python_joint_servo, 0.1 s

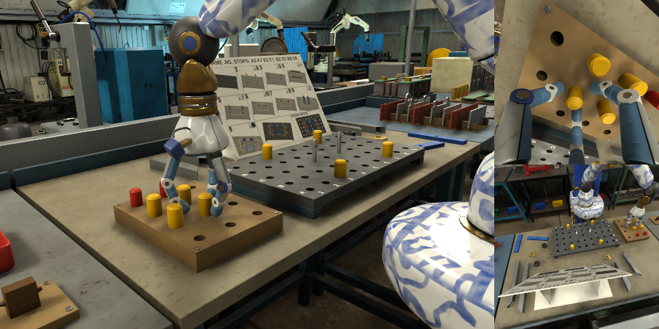R joints -24 31 15 99 -10 52 43, 446 275 51, 0 0 -100, 100 0 0, 45, tips 0 -30 146, 26 15 146, -26 15 146. Torso joints 506. Base. Camera -33 635 298, 69 -66 -29, -70 -72 -2
arm.servo_j([-0.416, 0.541, 0.268, 1.726, -0.174, 0.901, 0.759])
arm.gripper.move(0.045)
arm.move_thumb(0.000, -0.030, 0.146)
arm.move_index(0.026, 0.015, 0.146)
arm.move_middle(-0.026, 0.015, 0.146)
torso.move(0.506)
base.move(0.000, 0.000, 0.000)

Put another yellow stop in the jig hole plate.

arm.gripper.move(0.037)
arm.move_thumb(0.000, -0.026, 0.146)
arm.move_index(0.023, 0.013, 0.146)
arm.move_middle(-0.022, 0.013, 0.146)
